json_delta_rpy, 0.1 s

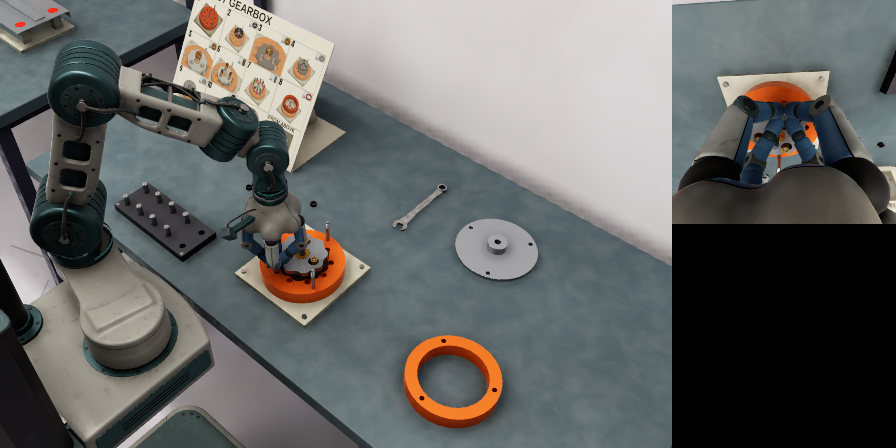R 351 -55 944, 0 0 -100, 74 67 0, 7, tips 0 -13 157, 13 0 157, 0 13 157, -13 0 157. Base. Camera -242 -740 1966, 52 46 -72, 67 -74 0

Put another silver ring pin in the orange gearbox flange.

{"arm": {"position": {"x": 0.1, "y": 0.0, "z": -2.9}, "grip": 0.00}}
